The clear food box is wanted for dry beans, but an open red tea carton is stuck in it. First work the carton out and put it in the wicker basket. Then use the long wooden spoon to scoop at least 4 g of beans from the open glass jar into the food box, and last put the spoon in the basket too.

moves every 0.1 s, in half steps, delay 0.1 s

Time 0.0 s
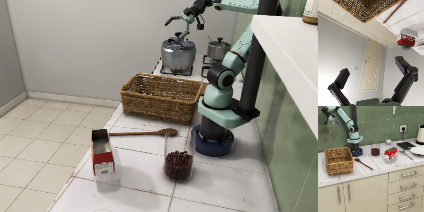C527 R519559533427562472558535426092e603530499

hold
R494504494500498500500
R485510482499494497500
R465524461498484496500
R443538439497476494500
R427552418495468493500
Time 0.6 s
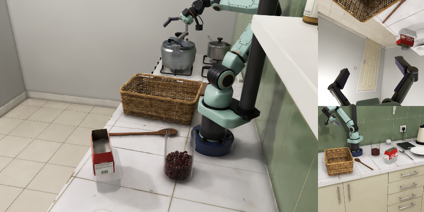C527 R516561529429563468562534429092e601530501

R419558404494464490500
R418562394494460490500
R421564389495460488500
R429564384495460488500
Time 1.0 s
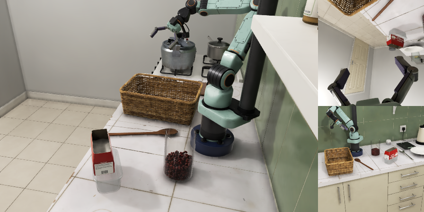C527 R504570515440565453576528442092e591528509

R436564379495460488500
R441564375495460488500
R444564374497460489500
R441564375498460487500
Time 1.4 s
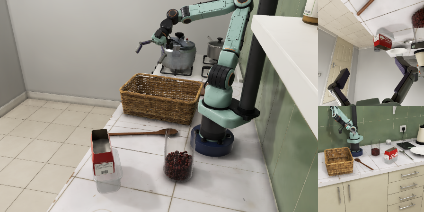C527 R493580496456567440589521459092e577528516

R440564377500460488500
R434564378501458487500
R431566381500458488500
R428566381501458487500
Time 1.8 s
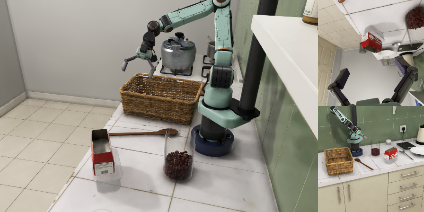C527 R483590477476569432597515480092e554531522

R427566383501460487500
R427566383503460488500
R425566382504460489500
R427566383504460489500
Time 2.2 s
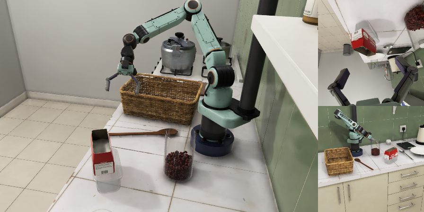C527 R471600459496570429600508502092e527540519

R429564387504462489500
R441556403503468490500
R454544424502474492500
R468528451502484497500
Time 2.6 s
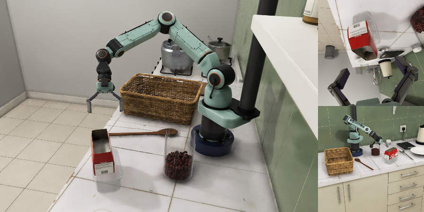C527 R461610442515571432597501523092e507550507

R483516474
hold
hold
R498500499500500500500
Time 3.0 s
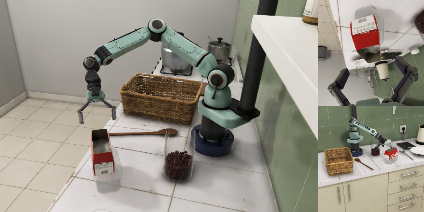C527 R458613438519572433596500528092e503552503

hold
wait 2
R502506497
R502514492
R505528484
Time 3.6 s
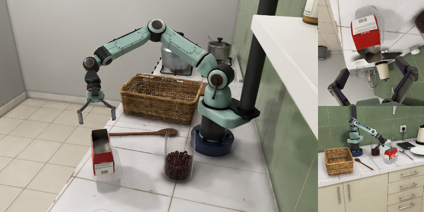C527 R458613437519572433596500528092e503552503

R507540476e487514486
R511552469500498500500
R511556465
R511558465
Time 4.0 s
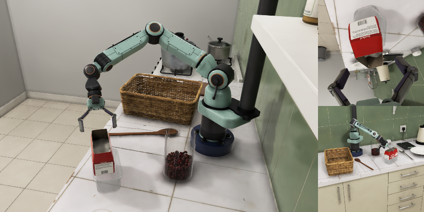C527 R459620433520572433596500529092e500555500

R510556467
R508546475
R507534481
hold
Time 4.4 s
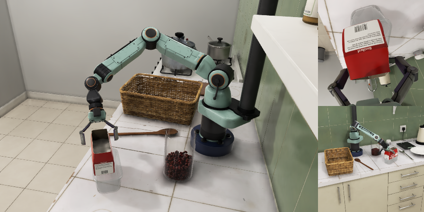C527 R461628428520572433596500529092e498559498

hold
hold
hold
R500500500500500500460
R500500500500500500460
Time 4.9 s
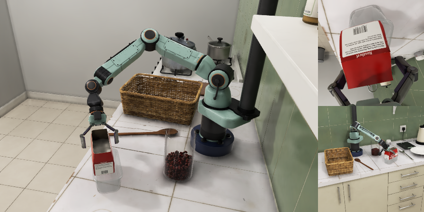C527 R461629428520572433596500529092e497560498

R500500500500500500460
R500500500500500500460
R500504500500500500490
R500506500498500499490
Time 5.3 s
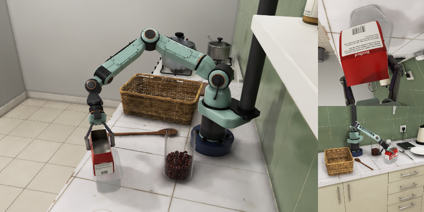C527 R461628428520572433596500529064e497559498

R500504500498500499490
R500500500498500499490
R501492498
R501482498
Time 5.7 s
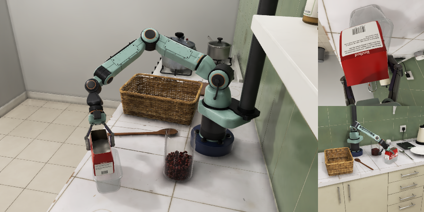C527 R461628428520572433596500529064e497559498

R501472498
R500464500
R499466502
R499472502
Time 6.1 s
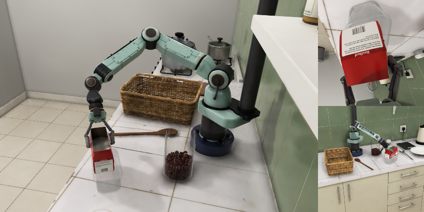C527 R461624428520571433596500529064e499557498

R500482500
hold
hold
hold
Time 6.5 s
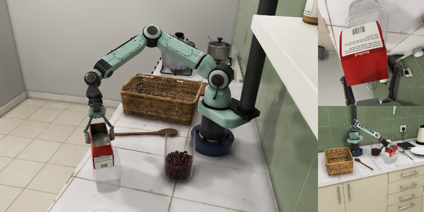C527 R461622428520571433596500529064e499556499

hold
R501490503
R502478508500502500500
R507458523500512500500
R513442545500522500500
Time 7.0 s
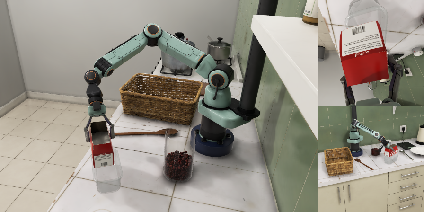C527 R461619429519571433596500527064e500554500

R525428572500536500500e578436573
R531422597500548500500e605426587
R537424614500558500500
R541428624500562500500
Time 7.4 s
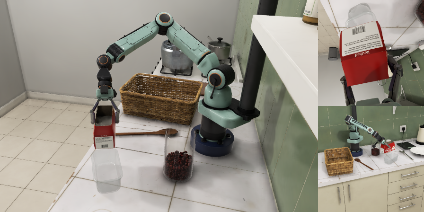C527 R465607442503571430600501505064e515544512

R544436627501564498500
R543444629499564497500
R543454632499566497500
R543464632500566500500e652452513
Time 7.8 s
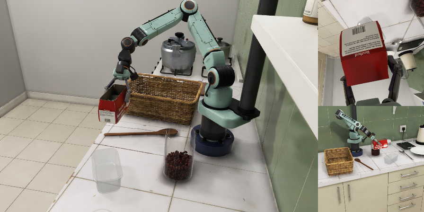C527 R472598462479571433595500470064e539534522

R546474636500568500500e648458496
R545482637500570500500e639464484
R545490642500570500500e628474475
R546496643500572500500
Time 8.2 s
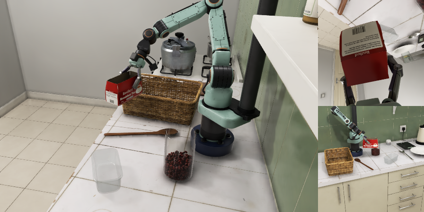C527 R479594483456572446578500437064e562528520

R547500646500572500500
R547506646500572500500
R547510646500570500500
R546516643500570500500
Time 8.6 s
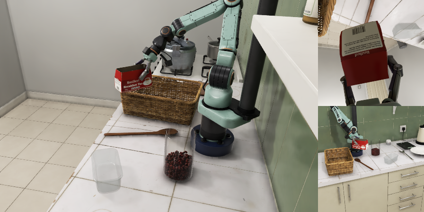C527 R487595506439571466548500412064e577527515

R546522643500570500500
R547530641500570500500
R547536641500570500500
R547542638500570500500
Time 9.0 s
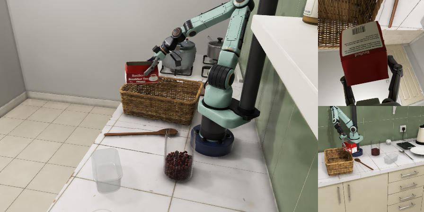C527 R494599528430571491512500401064e584528514

R543550629502564501500
R537562614501558498500
R528580591501544498500
R516596567501532498500
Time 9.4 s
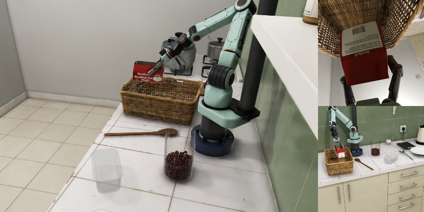C527 R500608547431571514479500402064e586533519

R504612541500520500500
R496624523e486592580
R492624509e482596575
R491616504
